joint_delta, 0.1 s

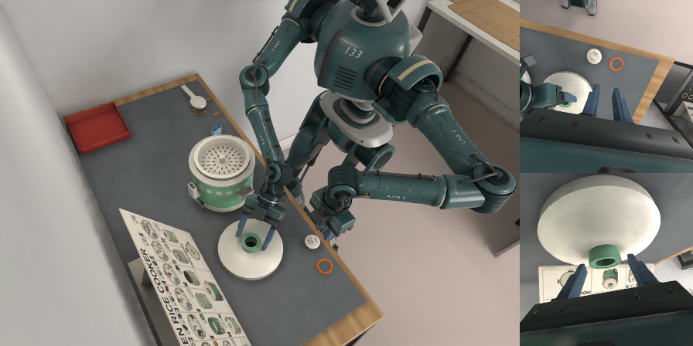R joints 70 -19 -102 55 38 -51 66, 522 235 65, 58 33 -75, -50 87 0, 74. L joints 100 78 -102 116 91 -87 38, 384 359 189, 0 0 -100, 0 100 0, 23. Torso joints 449. Base. Camera 806 659 1046, -35 -50 -79, -86 52 5

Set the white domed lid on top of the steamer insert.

R489496496486492510500500 B500500500
